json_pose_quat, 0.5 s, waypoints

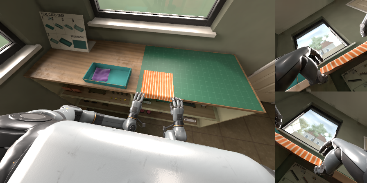R 422 -190 802, 91 18 -38, 39 1 92, 47, tips 16 15 124, 26 78 125, 6 79 124, -15 78 121. L 421 32 802, 91 -17 -37, -38 0 -93, 46, tips 16 -15 124, 26 -78 124, 6 -78 124, -15 -79 121. Base. Head 10 60. Camera 116 12 1422, 49 9 -87, 17 -98 0
{"right": {"position": [0.422, -0.190, 0.802], "rotation": [0.339, 0.550, 0.623, 0.441], "gripper": 0.047, "thumb": [0.016, 0.015, 0.124], "index": [0.026, 0.078, 0.125], "middle": [0.006, 0.079, 0.124], "ring": [-0.015, 0.078, 0.121]}, "left": {"position": [0.421, 0.032, 0.802], "rotation": [0.345, -0.551, 0.619, -0.441], "gripper": 0.046, "thumb": [0.016, -0.015, 0.124], "index": [0.026, -0.078, 0.124], "middle": [0.006, -0.078, 0.124], "ring": [-0.015, -0.079, 0.121]}, "base": [0.000, 0.000, 0.000], "head": [0.175, 1.048]}

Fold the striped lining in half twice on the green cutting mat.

{"right": {"position": [0.453, -0.193, 0.801], "thumb": [0.017, 0.015, 0.124]}, "left": {"position": [0.450, 0.035, 0.803], "thumb": [0.017, -0.015, 0.124], "index": [0.026, -0.079, 0.124], "middle": [0.006, -0.077, 0.124], "ring": [-0.015, -0.078, 0.121]}, "head": [0.172, 1.046]}
